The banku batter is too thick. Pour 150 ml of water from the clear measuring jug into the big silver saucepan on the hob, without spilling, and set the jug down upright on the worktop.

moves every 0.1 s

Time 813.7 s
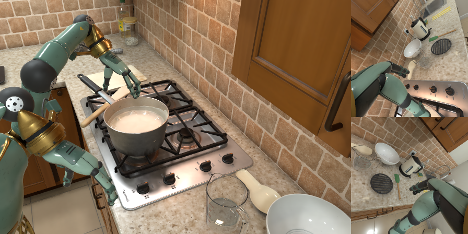C534 R458609347500600500595500467081t513490603i518589604m503590605e390575322 L458609438500600500405500532080t513510603i518411604m503411605e421577398

R498500499 L498500499
Lt506497501i500497499m500499500
Lt531478501i501492497m500492499
Lt549452489i503479488m500481496
Lt543430472i504473481m500470487
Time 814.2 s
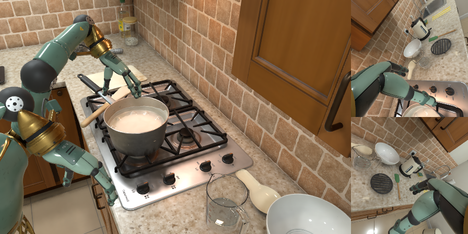C534 R458609347500600500595500467081t513490603i518589604m503590605e390575322 L458609438500600500405500532077t543492604i519403601m503402604e421577398

Lt510424460i504477481m500471483
Lt486444468i502486486m500484489
Lt484473485i501496496m500491492
Lt491492497i500502501m500497497
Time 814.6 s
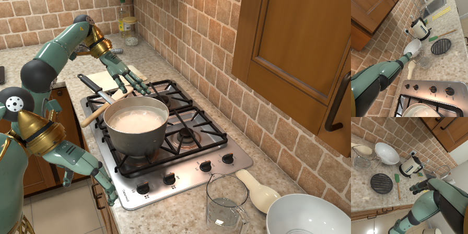C534 R458609347500600500595500467081t513490603i518589604m503590605e390575322 L458609438500600500405500532027t554417564i522381584m503375589e421577398

Lt497499500i499517510m500507505
Lt501502501i498536511m501530513
Lt502503502i498543502m501547508
Lt503503502i498533495m501544498
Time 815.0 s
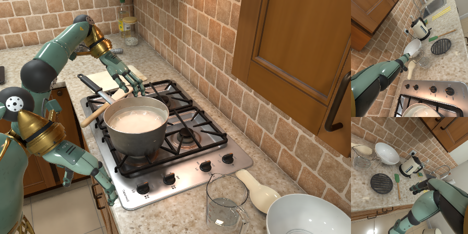C534 R458609347500600500595500467081t513490603i518589604m503590605e390575322 L458609438500600500405500532000t553418565i520416595m504402600e421577398

Lm500527494
Li500506496
Lm500504498
Lm500501499
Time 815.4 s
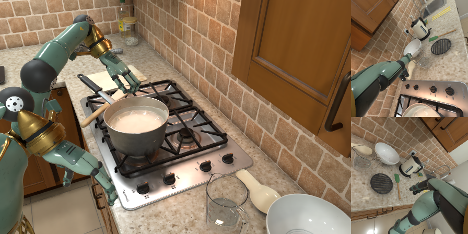C534 R458609347500600500595500467081t513490603i518589604m503590605e390575322 L458609438500600500405500532000t554419567i520433588m504429594e421577398

R498502499 L498501499
R498506499e502507501 L498506499e502507501
R498512499e503514501 L499512499e502514501
R498518499e503520501 L499517499e502519501
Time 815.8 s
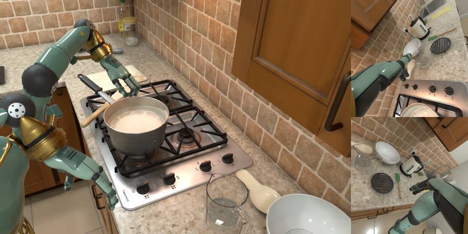C534 R458613347500600500595500468081t513490603i518589604m503590605e390578322 L458613438500600500405500532000t554419567i520433588m504429593e421580398

R498523499e502521500 L498522500e502521500
R498526499e501521500 L498525500e502522500
R498523499e502521501 L498523499e502521500
R498520499e502521501 L498520499e502521500
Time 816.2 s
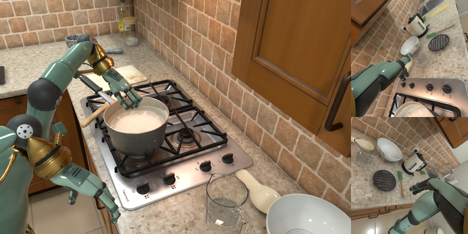C534 R458623347500600500595500468081t513490603i518589604m503590605e389587322 L458624438500600500405500532000t554419567i520433588m504429593e422589398

R498520499e503521501 L498519499e502521500
R498521499e503521501 L498520499e502521500
R498519499e503521501 L498519499e501521501
R498519499e503522501 L499519499e501521501
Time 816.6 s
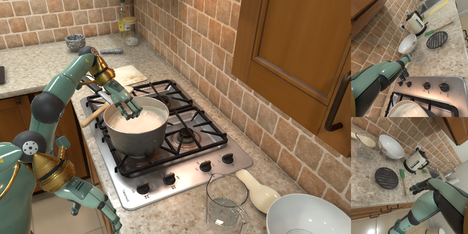C534 R458632347500600500595500468081t513490603i518589604m503590605e389595322 L458632438500600500405500532000t554419567i520433588m504429593e422598398

R498521500e503522501 L499520499e501521501
R498521500e503522501 L498520499e502521501
R498521499e502521501 L498521499e502521500
R498519499e502521501 L498520499e502521501
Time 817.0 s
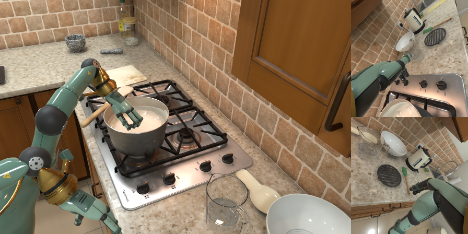C534 R458641347500600500595500468081t513490603i518589604m503590605e389604322 L458642438500600500405500532000t554419567i520433588m504429593e422607398

R499520499e503521501 L498520499e501521501
R499520499e503522501 L498519500e501521501
R498519499e502522501 L499518499e501521501
R498516499e503522501 L499516499e501521502
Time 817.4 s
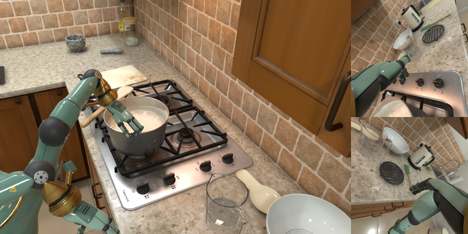C534 R458650347500600500595500468081t513490603i518589604m503590605e389614322 L458650438500600500405500532000t554419567i520433588m504429593e422616398

R498511499e503518502 L498511499e501517502
R498505499 L498505500
hold
hold
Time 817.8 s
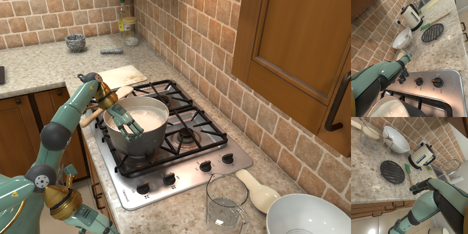C534 R458652347500600500595500468081t513490603i518589604m503590605e390618322 L458652438500600500405500532000t554419567i520433588m504429593e421620398

hold
L499500499
hold
L500500499501501499500
L505500497502504497500
L513500495504509494500
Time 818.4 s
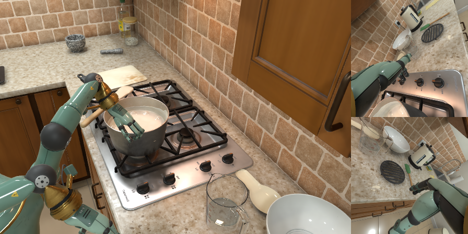C534 R458652347500600500595500468081t513490603i518589604m503590605e390618322 L459652437502600501406501535000t554419567i520433588m504429593e422620398

L521500492506515491500
L528500489507519487500
L536499484509523483500
L542498478510526478500e510506499
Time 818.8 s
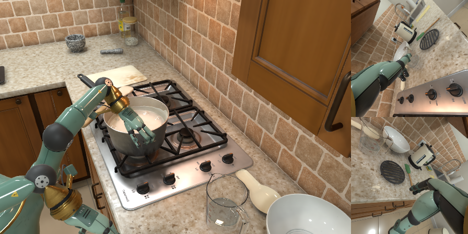C534 R458652347500600500595500468081t513490603i518589604m503590605e390618322 L472652433521597509421512560000t554419567i520433588m504429593e423620398

L547497472511528474500e512507498
L550494466511529470500e511507498
L551491459510528466500
L550488453509526462500
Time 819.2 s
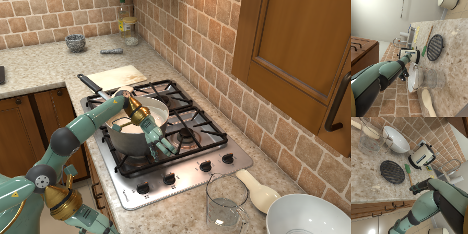C534 R458652347500600500595500468081t513490603i518589604m503590605e389618322 L496649419563578506461525589000t554419567i520433588m504429593e428623397

L547484449507523459500
L543480448504518457500e512509499
L538477450501512456500e511508499
L532475454498505457500e512510498
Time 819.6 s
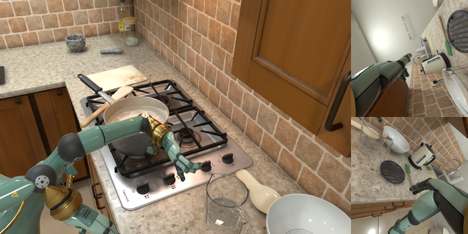C534 R458652347500600500595500468081t513490603i518589604m503590605e389618322 L517639396595528488504528596000t554419567i520433588m504429593e432627395

L527477460495497461500e512511497
L522481469492490466500e512512497
L518486477490485472500e512512496
L516494485490480480500e512512496
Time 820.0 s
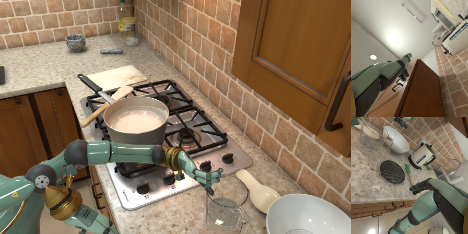C534 R458652347500600500595500468081t513490603i518589604m503590605e389618322 L528629383597477501508535594000t554419567i520433588m504429593e436631394

L514503491490477488500e511512496
L512513494491476496500e510513496
L510522494492477504500e509512496
L507529493494480510500e508511496
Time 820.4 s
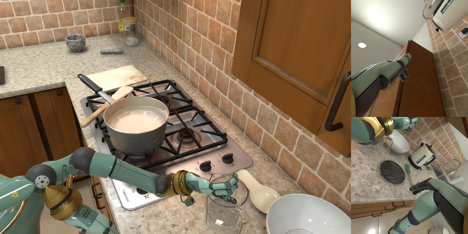C534 R458652347500600500595500468081t513490603i518589604m503590605e389618323 L535634381589472537479547586000t554419567i520433588m504429593e439635392

L504534492496483514500e507511496
L501537489497486517500e506510497
L498536486498490519500e506509497
L496534484499494519500e505508497
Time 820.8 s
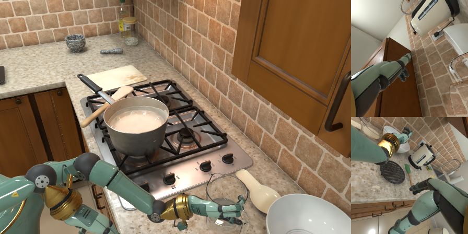C534 R458652347500600500595500468081t513490603i518589604m503590605e389618323 L536651377582496557450542576000t554419567i520433588m504429593e441638390

L494530484500497517500e504508498
L493526484500499515500e504507498
L493521486500500513500e504507498
L494515489500501510500e503506498
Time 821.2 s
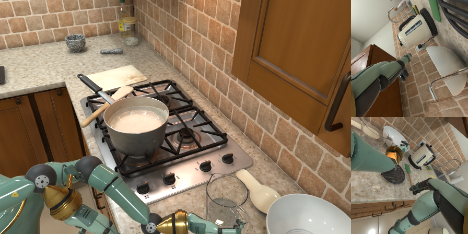C534 R458652347500600500595500468081t513490603i518589604m503590605e389618323 L534663370579515559439529574000t554419567i520433588m504429593e442639389

L495510492500501506500e503505499
L496505495500501503500
hold
hold
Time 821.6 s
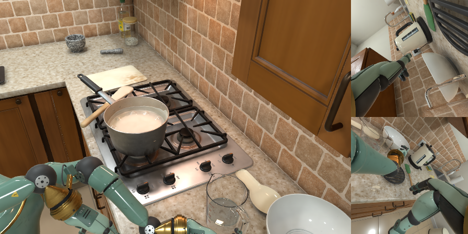C534 R458652347500600500595500468081t513490603i518589604m503590605e389618323 L533666368579520558438526575000t554419567i520433588m504429593e442640389

hold
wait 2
L496499500
hold
hold
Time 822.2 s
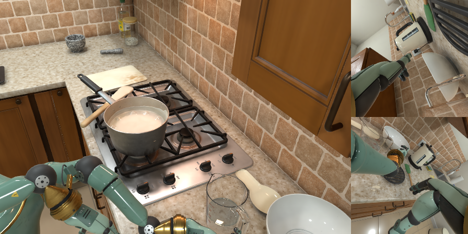C534 R458652347500600500595500468081t513490603i518589604m503590605e389618323 L533666368579520558439526575000t554419567i520433588m504429593e442639390

hold
L502504504
L507510507
L510513509
